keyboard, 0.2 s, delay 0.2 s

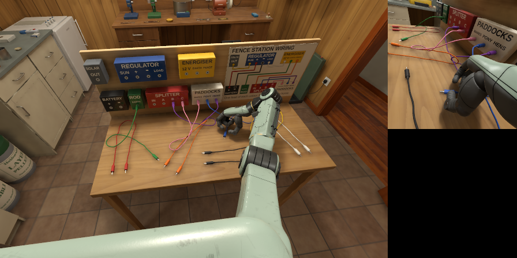R 160 656 574, -24 93 -29, -78 0 63, 13, tips 22 34 129, 24 78 130, 8 53 89, -14 49 80. Base. Head 83 48. Camera 682, 0 74 67, 100 0 0

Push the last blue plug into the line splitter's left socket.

> a1 f12
